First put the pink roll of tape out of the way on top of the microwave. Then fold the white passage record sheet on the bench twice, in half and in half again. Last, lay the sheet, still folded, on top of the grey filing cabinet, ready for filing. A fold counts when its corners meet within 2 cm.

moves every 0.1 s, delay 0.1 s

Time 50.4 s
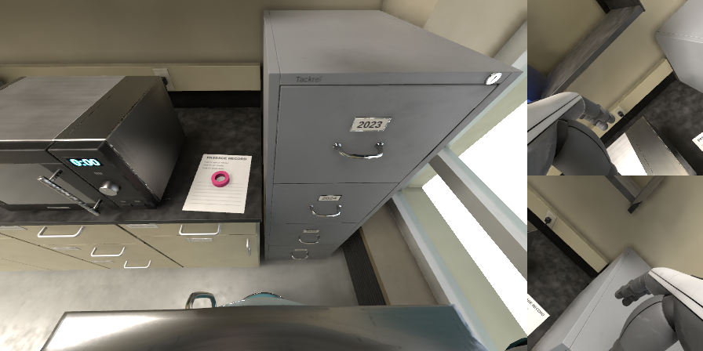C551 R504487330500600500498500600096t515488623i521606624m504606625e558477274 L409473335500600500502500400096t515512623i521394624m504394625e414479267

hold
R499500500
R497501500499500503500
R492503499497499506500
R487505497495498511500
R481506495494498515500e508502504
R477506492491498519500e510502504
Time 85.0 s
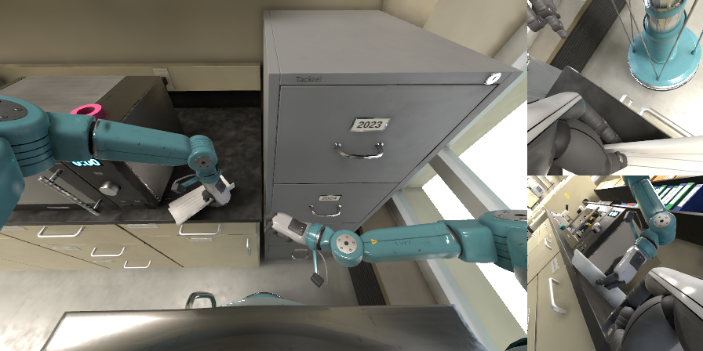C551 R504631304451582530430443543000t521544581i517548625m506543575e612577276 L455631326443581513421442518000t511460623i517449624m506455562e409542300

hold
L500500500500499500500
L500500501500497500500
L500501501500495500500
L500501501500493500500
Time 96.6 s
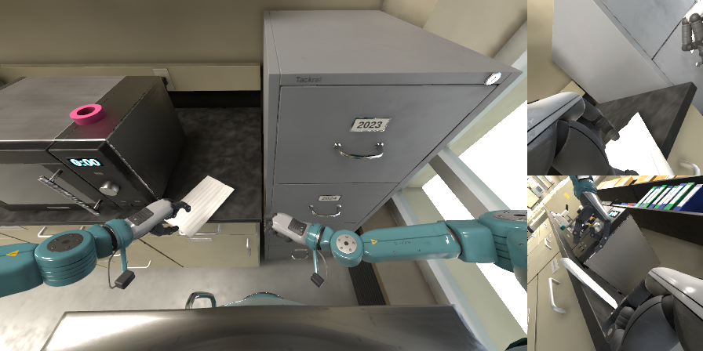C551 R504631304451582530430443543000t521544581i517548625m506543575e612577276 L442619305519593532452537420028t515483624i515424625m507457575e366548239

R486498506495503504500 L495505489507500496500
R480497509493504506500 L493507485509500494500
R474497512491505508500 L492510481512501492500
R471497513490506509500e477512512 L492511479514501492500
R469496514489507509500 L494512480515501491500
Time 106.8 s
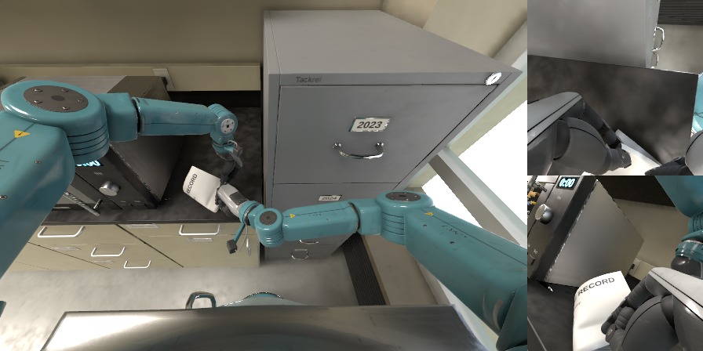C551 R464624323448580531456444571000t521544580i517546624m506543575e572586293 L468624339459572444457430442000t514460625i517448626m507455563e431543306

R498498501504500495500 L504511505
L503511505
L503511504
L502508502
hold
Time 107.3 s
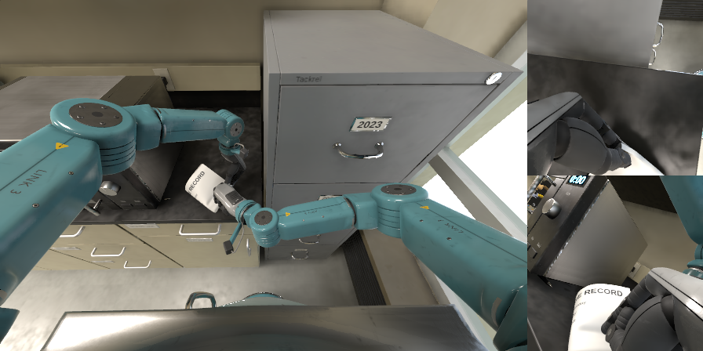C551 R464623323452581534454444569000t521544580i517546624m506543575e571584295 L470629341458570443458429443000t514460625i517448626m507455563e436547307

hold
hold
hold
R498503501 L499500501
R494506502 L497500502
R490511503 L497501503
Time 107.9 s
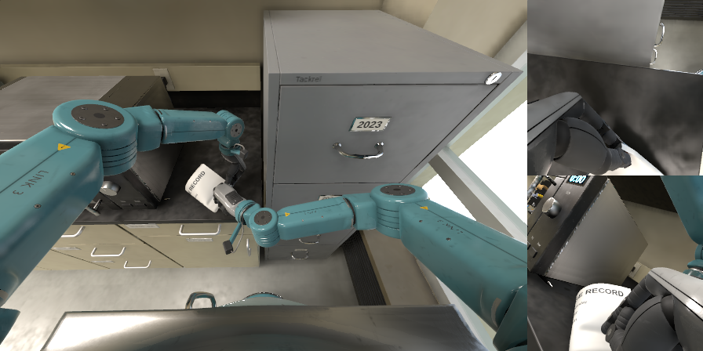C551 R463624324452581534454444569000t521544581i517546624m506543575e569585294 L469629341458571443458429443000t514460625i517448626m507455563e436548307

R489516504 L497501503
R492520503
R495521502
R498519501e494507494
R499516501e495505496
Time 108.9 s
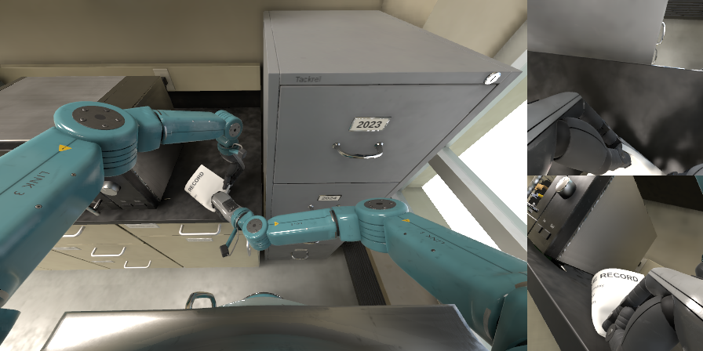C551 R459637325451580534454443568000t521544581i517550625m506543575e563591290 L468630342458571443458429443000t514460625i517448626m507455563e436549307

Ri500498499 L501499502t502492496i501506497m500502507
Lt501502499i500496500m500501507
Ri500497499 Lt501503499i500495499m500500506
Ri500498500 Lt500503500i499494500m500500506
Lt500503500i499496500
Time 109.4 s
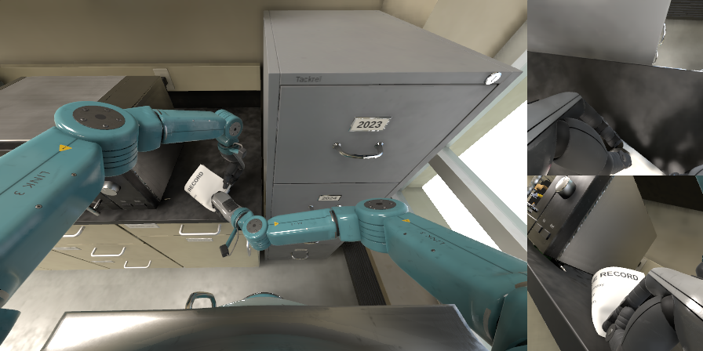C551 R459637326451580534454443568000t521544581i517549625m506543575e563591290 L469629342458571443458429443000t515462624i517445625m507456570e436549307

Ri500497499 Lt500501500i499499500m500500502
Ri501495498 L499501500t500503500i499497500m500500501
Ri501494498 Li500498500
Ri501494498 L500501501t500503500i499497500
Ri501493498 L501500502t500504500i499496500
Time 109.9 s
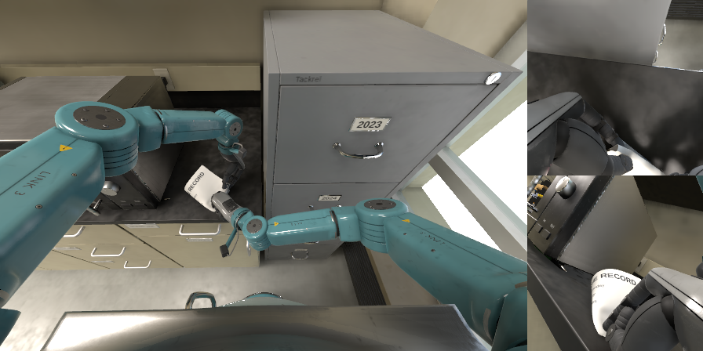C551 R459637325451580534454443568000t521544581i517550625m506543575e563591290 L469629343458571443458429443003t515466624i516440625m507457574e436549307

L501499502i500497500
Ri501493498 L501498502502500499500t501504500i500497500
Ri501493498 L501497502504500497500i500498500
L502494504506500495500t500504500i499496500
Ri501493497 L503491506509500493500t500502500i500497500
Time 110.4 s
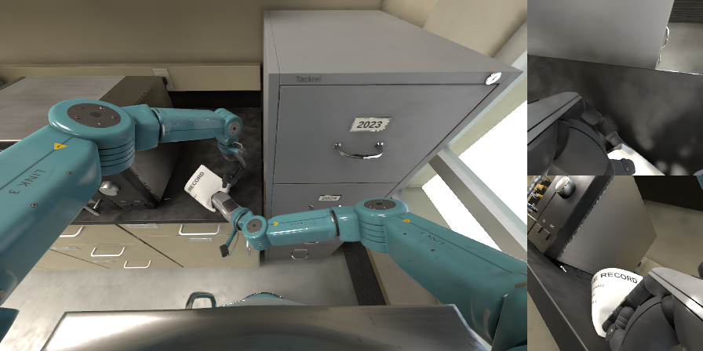C551 R459637326451580534454443568000t521544581i517549625m506543575e563591290 L470628344461575447455434440010t515471624i515436625m507457574e433547307

L503486506511500492500t500505500i500495500
Ri501495498 L502481504512500491500
Ri501494498 L500470501513500490500t500503500
L496461497514500489500
Ri501495498 L487462495515500488500
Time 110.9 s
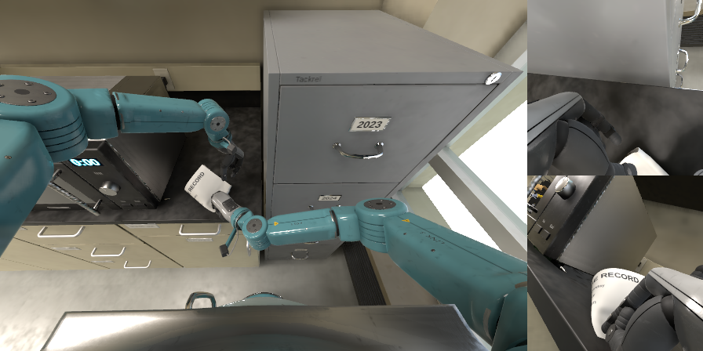C551 R459637325451580534454443568000t521544581i517547624m506543575e563591290 L471618346473589464447455428016t515475624i515431625m507457574e421538304

Ri501496498 L477472494515500488500t500501500i500499500
L466485494515500488500
L460495494514500489500
Ri500495498 L461501494512500490500
L466503494510500492500e465507467
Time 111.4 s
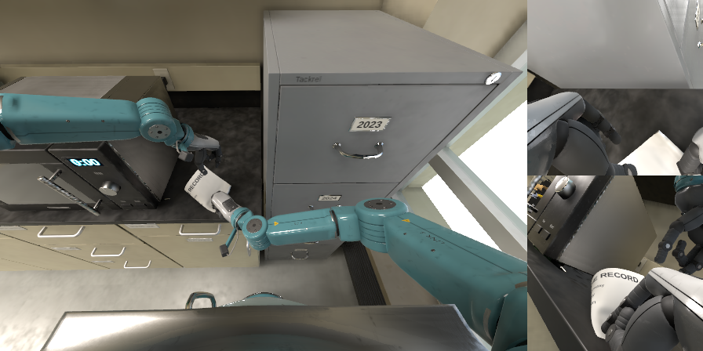C551 R459637326451580534454443568000t521544581i518546624m506543575e564591290 L455608344495600493441491420018t515476624i515430625m507457574e389534286

Ri500496498 L475503497507500495500
L485502498504500497500
L493502499
hold
hold
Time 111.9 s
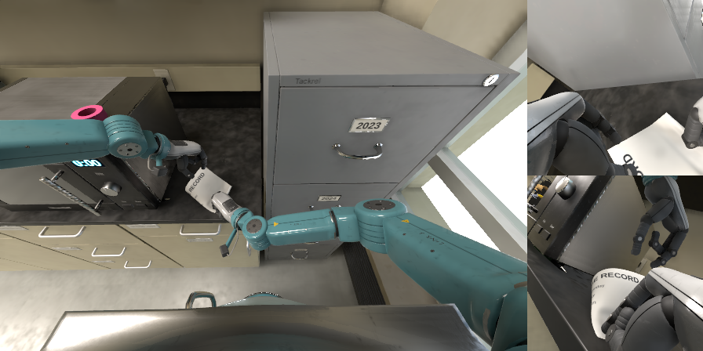C551 R459638326451580534454443568000t521544581i517546624m506543575e563591290 L447610343500600500440500420018t515476624i515430625m507457574e382536279

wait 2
Ri500497498
L500500501
L500500502
Ri500497498
Ri500498498
Ri500498499
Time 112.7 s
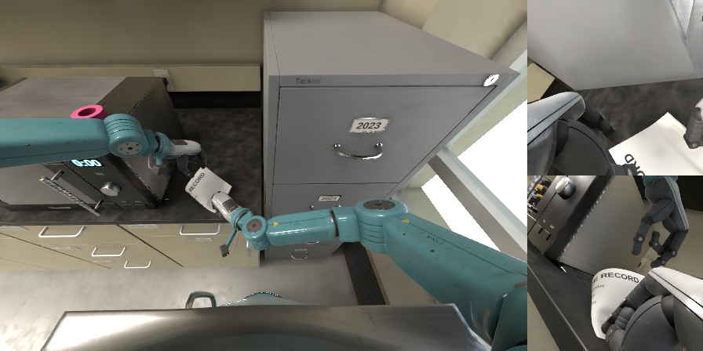C551 R459638326451580534454443568000t521544581i517546624m506543575e563591290 L447609343500600500441500420018t515476624i515430625m507457574e382536279

Ri500499499
Ri500499499 L500501500501499500500
Ri500500499 L500503499501498500500
Ri500501499 L500505498500495500500
Ri500501500 L500507498500492500500
Ri500502500 L500510497500489500500
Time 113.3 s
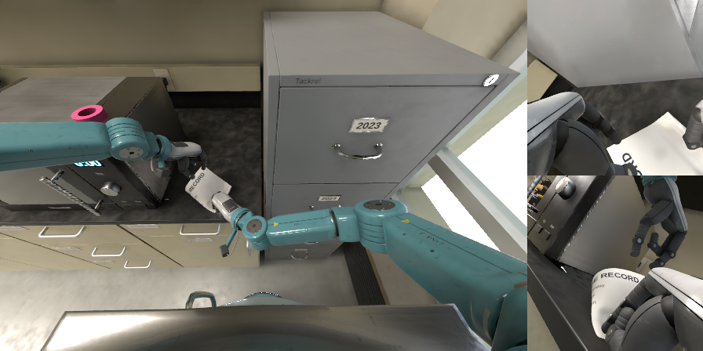C551 R459638326451580534454443568000t521544581i517547624m506543575e563591290 L448611343500600501445501417018t515476624i515430625m507457574e382537279

R501506500500500499500i499502500 L500514495500486500500
Ri499503500 L500515495500483500500
Ri499503500 L500515495500483500500
Ri499504500 L501514495500483500500
Ri499505501 L500514496500484500500
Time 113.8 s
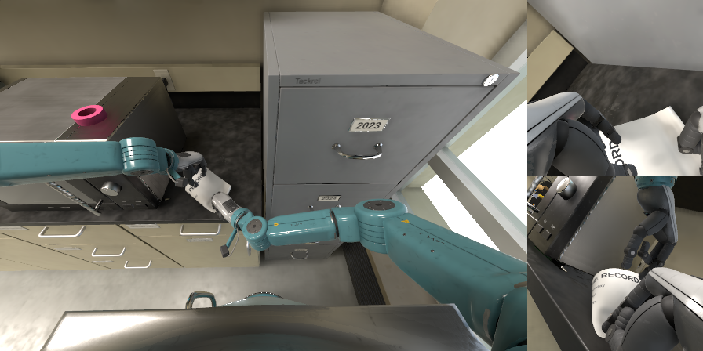C551 R459638326451580534454443568000t521544581i517548624m506543575e563591290 L448619340500600501473501404018t515476624i515430625m507457574e382545280

Ri499505501 L498516498500487500500e504510505
Ri499505501 L495520500500492500500e502508503
R500505501i499505501 L492523501
L490524503500499500500
L491524503
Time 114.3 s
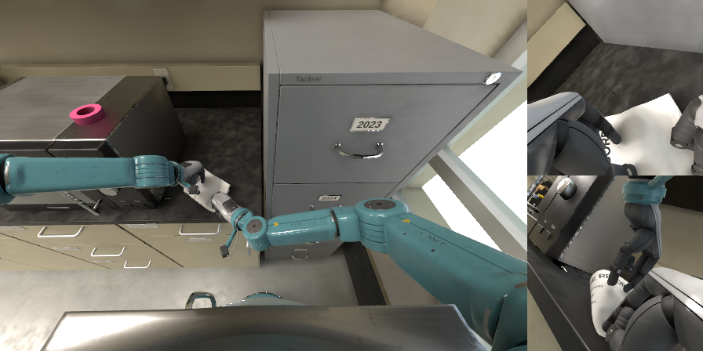C551 R459637325451580534454443568000t521544581i517550625m506543575e563591290 L445628339500600501486501401018t515476624i515430625m507457574e384549281

L493522503
Ri499504500 L496518502
Ri499504500 L498514501
L499509500
hold
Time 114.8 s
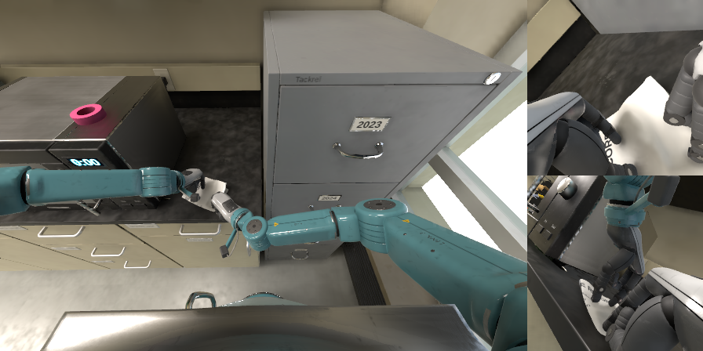C551 R459637325451580534454443568000t521544581i517551625m506543575e563591290 L443636340500600501486501401018t515476624i515430625m507457574e385554281

Ri499504500
Lt500501500
Li499499500
hold
Ri499503500
Ri499503500 L499501500t500501501
Ri499503500 L499497500
Ri499503500 L498492500500499500500t500502501i500498501
Ri499503500 L495487501500498500500i500499500
Ri499503500 L490487501500495500500t500504500i500497500
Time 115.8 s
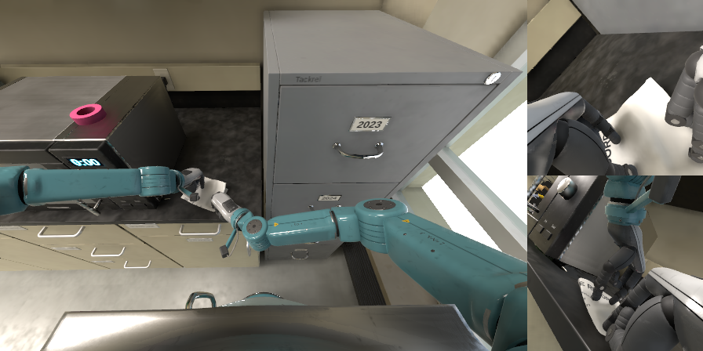C551 R459637325451580534454443568000t521544581i517551625m506543575e563591290 L442634340500600501487500401020t515477625i515429626m507457574e384552280

Ri499503500 L486492501500490500500t500503500e495495495
Ri499503500 L484498500500488500500t500503499i500497500e496497496
Ri499503500 L485501500500489500500i500498500
Ri499503500 L489506500500493500500
Ri499503500 L494512501500497500500
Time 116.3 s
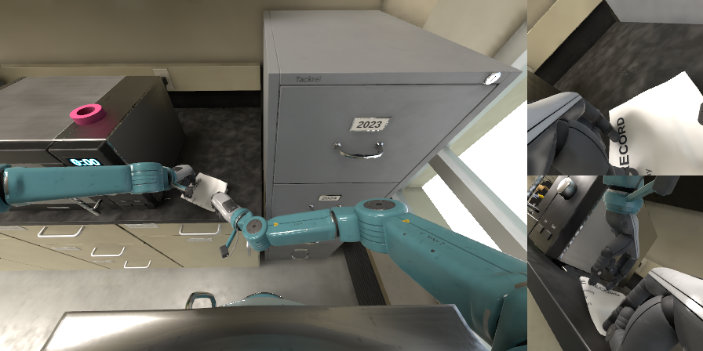C551 R459637325451580534454443568000t521544581i517551625m506543575e563591290 L436631340500600501502501400024t515481624i515426625m507457574e382551278

R502502501i499503500 L498515501
R503498500i499503500 L500513500
R505490499 L500508500
R508479497
R512475494500499499500i500501500e516485510 Lt500500501
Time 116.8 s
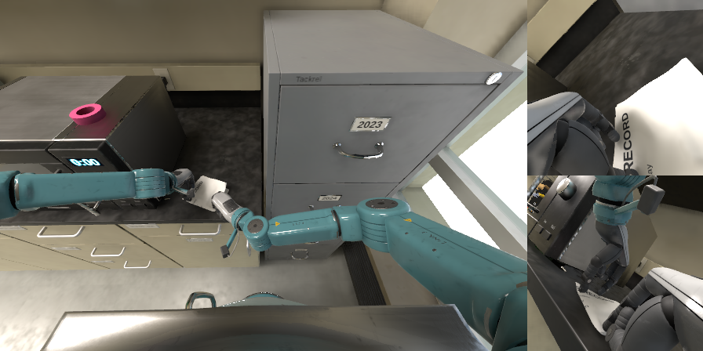C551 R460635325452581534454444568000t521544581i517550625m506543575e565590290 L435636340500600501505501400026t515482624i515425625m507457574e382554278

R515478489501497497500i500499500e519482511 Li500499500
R521481482502493494500i500499500
R529484473503490490500 Lt501500500
R536489471504489490500 L500501499
R541496473504489492500e541480499 L500497499
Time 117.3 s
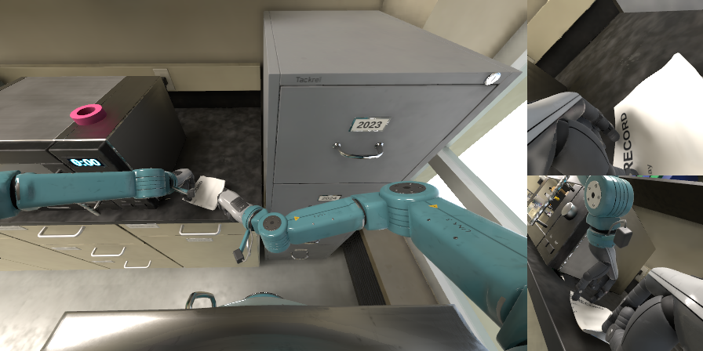C551 R470624317456584533443446562000t521544581i517548625m506543575e577581295 L435636340500600501505501400026t515481625i515425625m507457574e383554278

R546502478504489495500e547484490 L502491499500501500500t501501500
R549508484503490500500e553491478 L505484499500502500500t500501500
R547513489502492503500e551497470 L509485497500506500500t500502500i501499500
R541513492502493503500e543498468 L515490496500512500500i500499500
R530510494502495502500e531499473 L519496494500515500500t500503500i500497500
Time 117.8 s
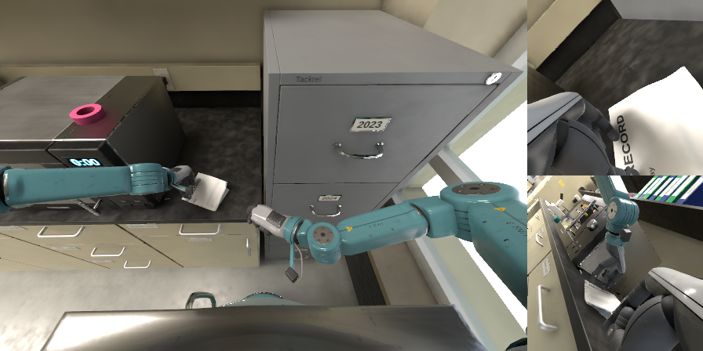C551 R496626306454583531431445546000t521544581i517548625m506543575e606575284 L437630339500600500498500400027t515483624i515424625m507457574e381550277

R519507497501497502500e519499482 L522498493500517500500
R511504498500498501500e510500490 L520500494500516500500t500502500
L516503496500513500500
L510508497500508499500i500499500
L505514498t500501500
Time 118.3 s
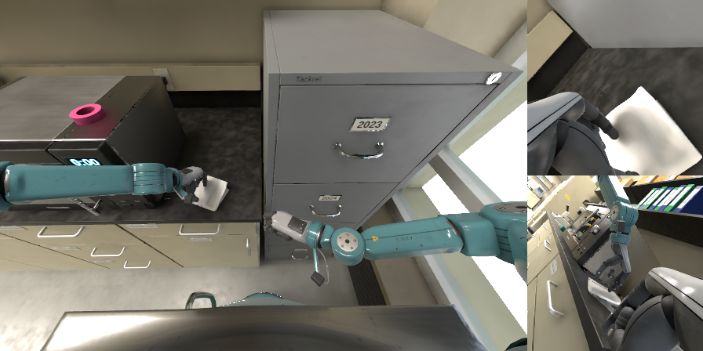C551 R504629304451582529430443542000t521544581i517548625m506543575e611575278 L447630336500600501473501404031t515485624i515422625m507457574e383550279

L502516499
L500514500500500500500
L500509500e503502503
hold
L500500499
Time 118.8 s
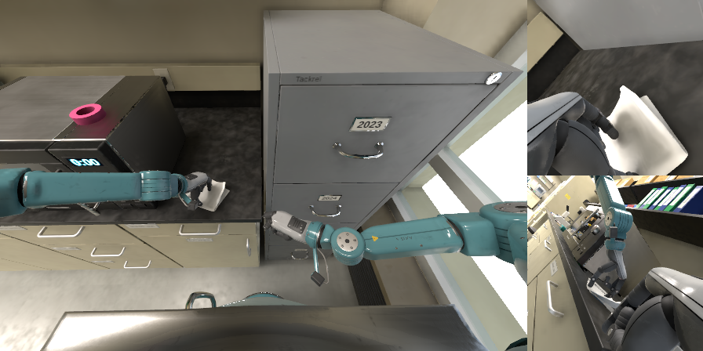C551 R503629304451582529430443542000t521544581i517548625m506543575e611575279 L448636336501600501471501404032t515486624i515421625m507457574e385553281

L499496500
L501488500i500499500
L505479499
L512479497500502500500t500503500i500496500
L521485495500503500500i500497500
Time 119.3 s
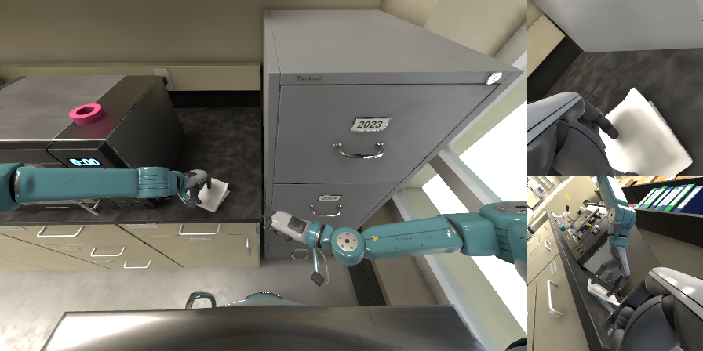C551 R503629304451582529430443542000t521544581i517548625m506543575e611575279 L450630335501600501470501405032t515486624i515420625m507457574e384549281

L524494494500503500500t500504500i500496500
L520505495500503500500t500503500
L513514496
L505519499500501500500e508510505
L501519500e506509503
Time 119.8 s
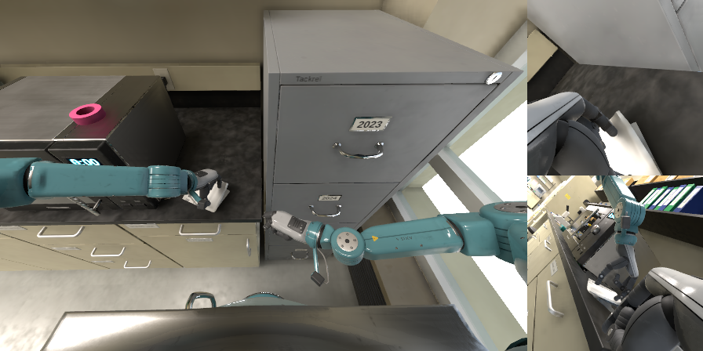C551 R503629304451582529430443542000t521544581i517548625m506543575e611574279 L459631333500600501466501406039t515490624i515416625m507457574e389553285

L500515500e503507501
L500509499
L500504499
L500501500
L499497500t501501500
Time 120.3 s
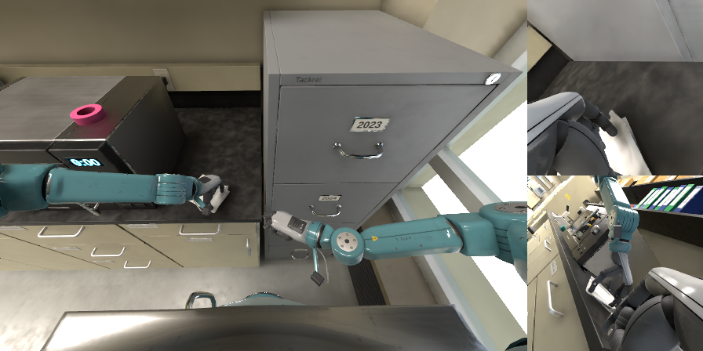C551 R503629304451582529430443542000t521544581i517548625m506543575e611575279 L459636333500600501466501406039t514490624i515416625m507457574e390555285

L499490500
L500481500
L499477501t500499500i500501500
L496479503500498500500
L494481504500497500500t500499500
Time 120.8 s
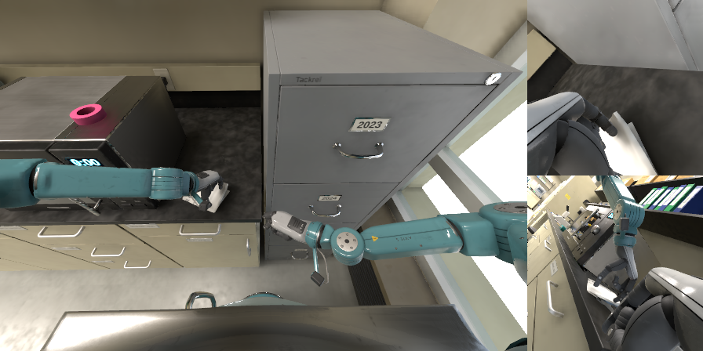C551 R503629304451582529430443542000t521544581i517548625m506543575e611575279 L459628333501600501466501406039t515491624i515416625m507457574e387550284

L493483505500496500500t500493500i501507500m500500499
L492485506500495500500t500498500i500502500m499500500e498489499
L491485507500494500500t500496500i500504500
L492487506500495500500t500501500i500501500
L494490504500496500500t500494499i500508499m500500499
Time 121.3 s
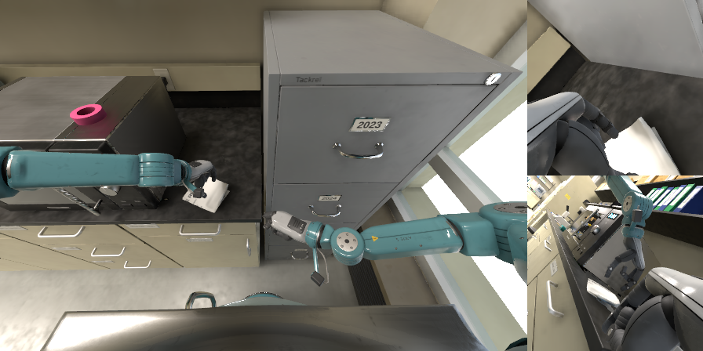C551 R503629304451582529430443542000t521544581i517548625m506543575e611575278 L454620336501600501474501403033t515486624i515420625m506457574e385545283

L496494503t500499500i500502500m501500500
Lt500496500i500504500
Lt500499500i500498500m500500501
Lt500499500i500499500
hold
hold
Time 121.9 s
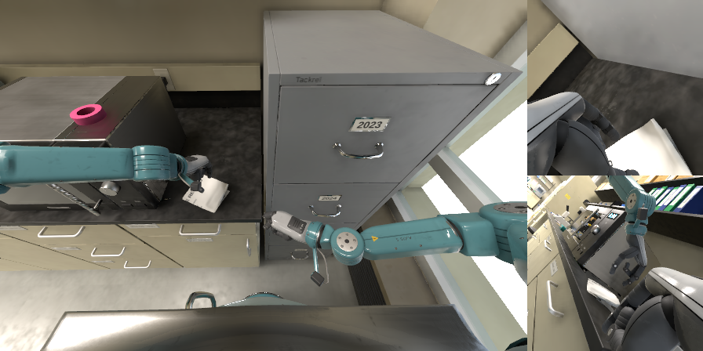C551 R503629304451582529430443542000t521544581i517548625m506543575e611575279 L453618337501600501477501403028t515483624i515423625m506457574e385544282

hold
L500500499
L500500499500499500500
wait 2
L502502499500502500500t500501500i500499500
L504505498501503500500t500503500i500497500
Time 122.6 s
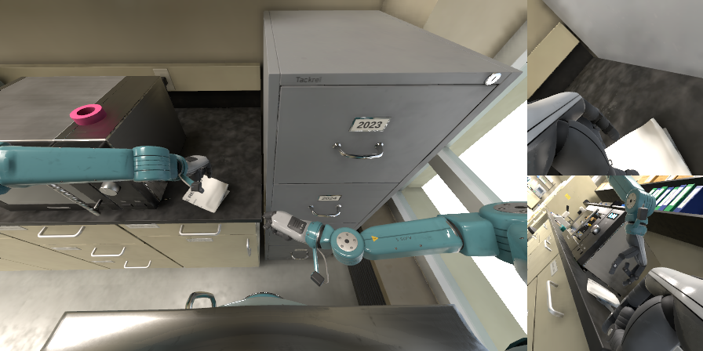C551 R503629304451582529430443542000t521544581i517548625m506543575e611575279 L453618337500600501478501403028t515483624i515423625m506457574e385545282

L507509496502505499500
L511512494503508499500t500503500i500497500
L512516494503510499500t500504500i500497500
L511518495504510499500
L508520496503507499500
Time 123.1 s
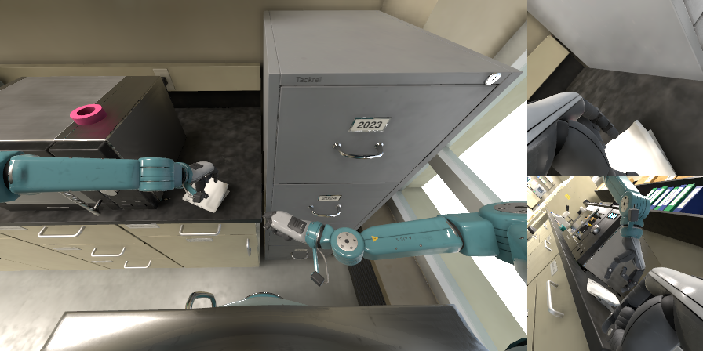C551 R503629304451582529430443542000t521544581i517548625m506543575e611575279 L458624335502600505465506407034t515487624i515419625m506457575e386550283

L505521497
L502520499e505511503
L501518500e504509502
L500514500e503507501
L500510500
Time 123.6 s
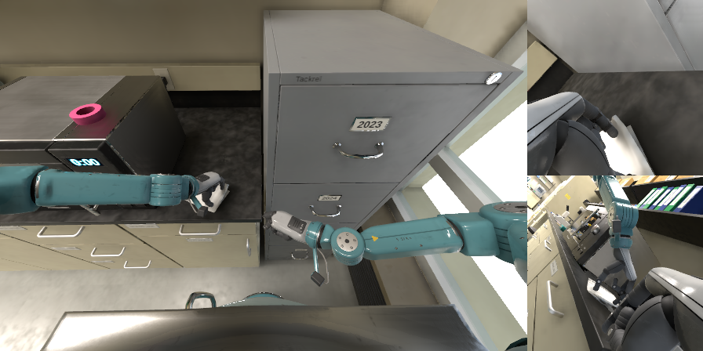C551 R503629304451582529430443542000t521544581i517548625m506543575e611575278 L460633334503600507461508408036t515488624i515418625m506457575e388555283

L500506500
L500502500
L499499500
L499494500
L497485501
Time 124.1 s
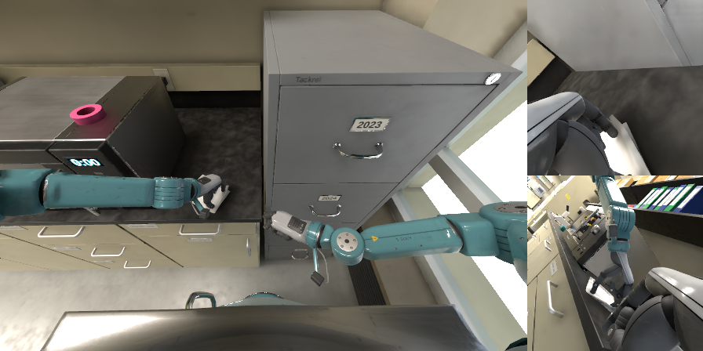C551 R503629304451582529430443542000t521544581i517548625m506543575e611575279 L460635334503600507461507408036t515489624i515418625m506457575e388556284

R500500500 L493480503500498500500
L484485506500494500500
L475493510500491500500
L474502510500492500500
L479508508500493500500
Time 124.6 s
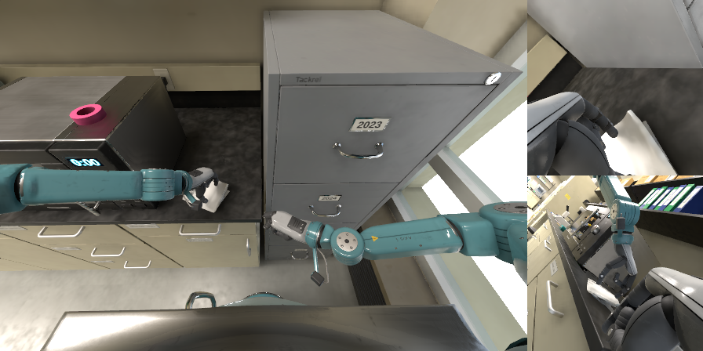C551 R503629304451582529430443542000t521544581i517548625m506543575e611575278 L454629336503600507468508406036t515489624i515418625m506457575e384552280

L488513504e500504499
L496516502e503506502
L500514501e504506503
L500511500
hold
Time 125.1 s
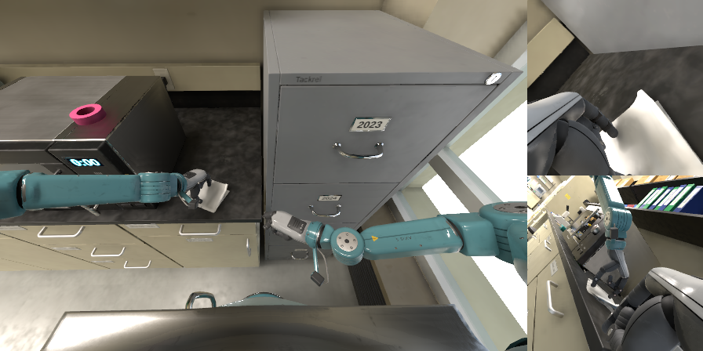C551 R503629304451582529430443542000t521544581i517548625m506543575e611575278 L448635339502600507474508404036t515489624i515418625m506457575e384554279

hold
L500500500
L500495500
L500485499
L500477499500499500500t500498500i500501500
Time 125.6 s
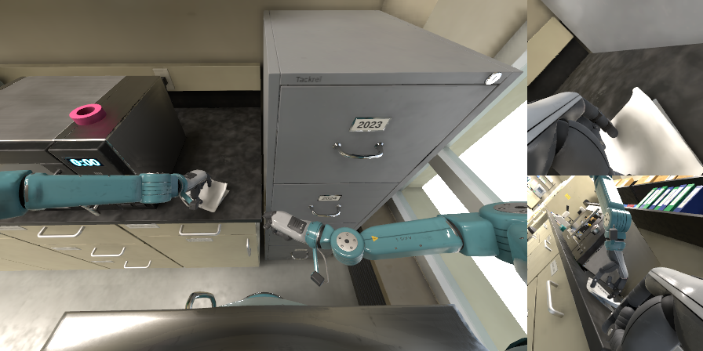C551 R503629304451582529430443542000t521544581i517548625m506543575e611575278 L448634339502600507474507404036t515489624i515418625m506457575e384553279

L500476498499497500500t500494500i500505500m500500499
L502478497498494500500t501489500i501510500m500500497
L503479496498492500500t500498500i500502500m500499500
L502481495498492501500t500496500i500504500
L501486496498494501500t500502500i500498500m500500502
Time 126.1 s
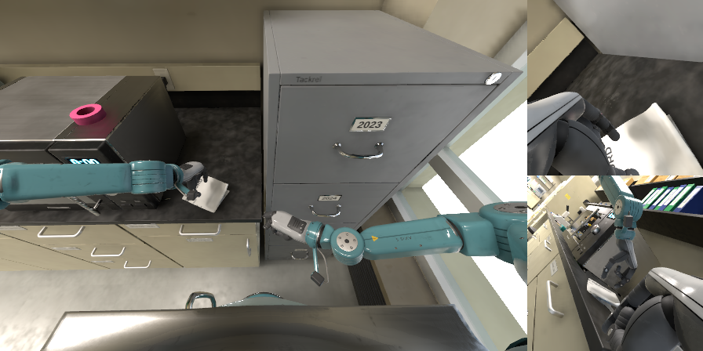C551 R503629304451582529430443542000t521544581i517548625m506543575e611575278 L448623337502600505481505402025t516481624i516425625m506457573e383549279

L501491498499496500500t500501500i500499500
L501496499499498500500
hold
hold
hold
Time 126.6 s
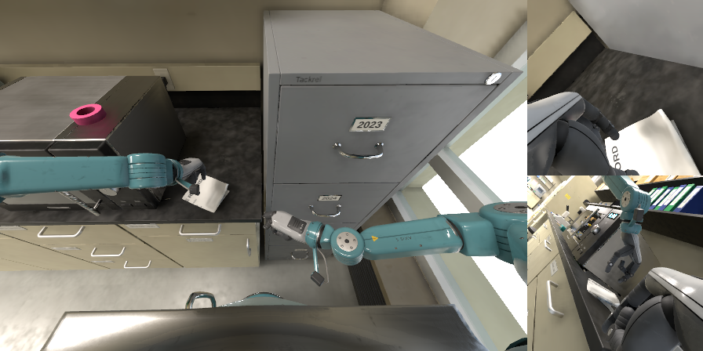C551 R503629304451582529430443542000t521544581i517548625m506543575e611575279 L449619336501600503488503401028t515483624i515423625m506456575e383547279

R498500501499501501500
R495499503498503502500
R490498505497506504500
R485497508495508507500
R480497510494510509500
R477497512493512510500e478517506
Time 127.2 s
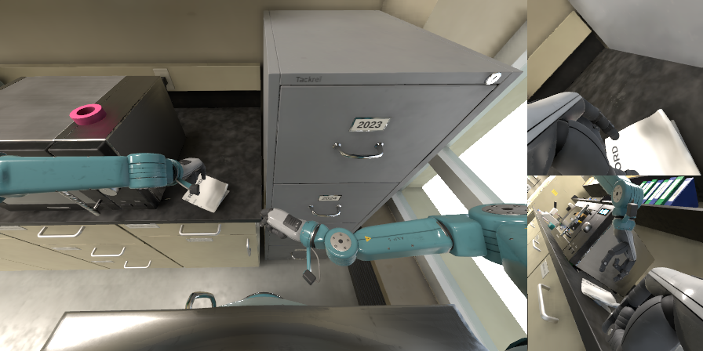C551 R498628307447580529439441552000t521544581i517548625m506543575e606580279 L449619336501600503488503401028t515483624i515423625m506456575e383547280

R475496512492513510500e476518506
R475495513491513510500e475519504
R476496513491513510500e474520501 Le501497501
R476497513492513510500e473519500
R478498513492513511500e473518498
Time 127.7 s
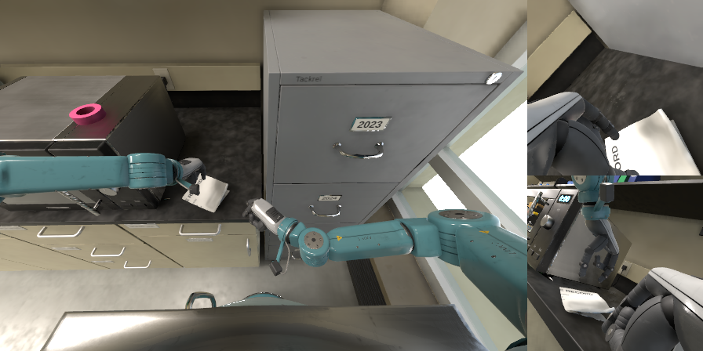C551 R485626314440574530464441573000t521544581i517548625m506543575e593590281 L449619336501600503488503401028t515483624i515423625m506456575e383546280

R480500514492513510500
R482501517493512509500
R483503520494511508500
R486506526494510508500
R489510530494509508500e478506502
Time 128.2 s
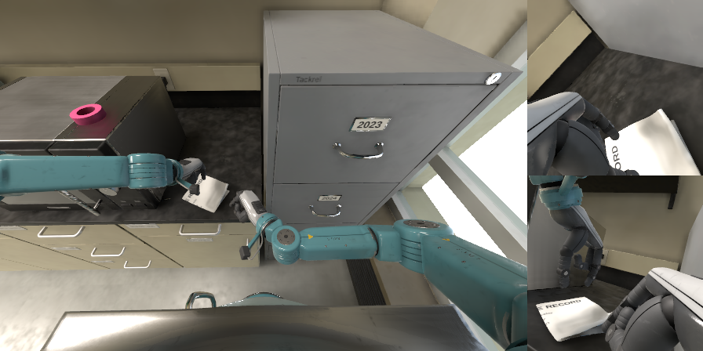C551 R475626322435568534489448584000t521544581i517548625m506543575e582596280 L449619336501600503488503401028t515483624i515423625m506456575e383546280

R491512529495509507500e479504502
R492511527496508506500
R490512520497505504500
R488513512
R490513507
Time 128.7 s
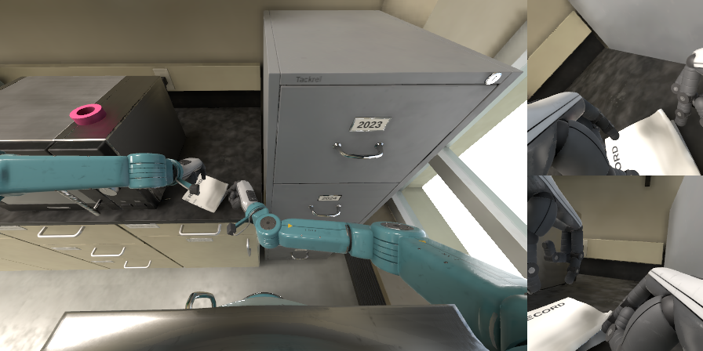C551 R469632337432563537507455589000t521544581i517548625m506543575e568599280 L449619336501600503488503401028t515483624i515423625m506456575e383546280

R494512503
R497511501
R498509501
R498506501
hold
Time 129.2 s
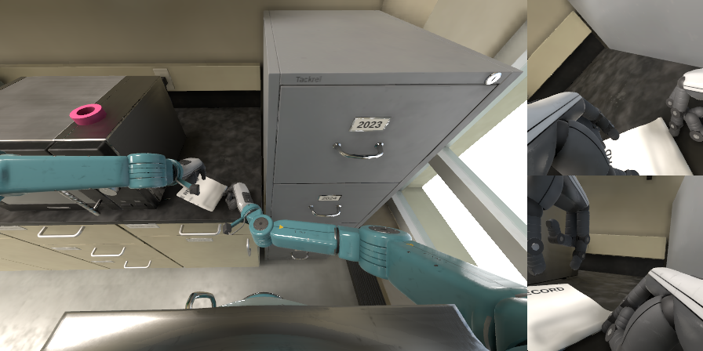C551 R466637338432563538507455589000t521544581i517548625m506543575e564601279 L449619336501600503488503401028t515483624i515423625m506456575e383546280

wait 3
Ri500499500
hold
R500503499
R503500498 L499500500500499500500
R507497497 L499500500500497500500t500501500i500499500
